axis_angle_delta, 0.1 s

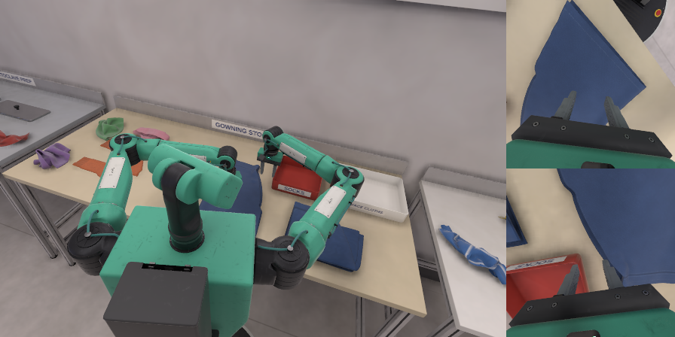R 664 -224 94, 0 1 -100, 28 96 1, 46. L 471 -50 100, 1 -1 -100, -32 95 -1, 55. Base. Camera -330 -134 901, 78 -1 -62, 4 -100 7

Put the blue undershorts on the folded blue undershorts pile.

right position: -0.3 -0.1 0.0; rotation: 0.03 0.09 -1.00 0.5
left position: 1.7 2.1 0.2; rotation: 0.03 0.01 1.00 12.5
base: 0.0 0.0 0.0
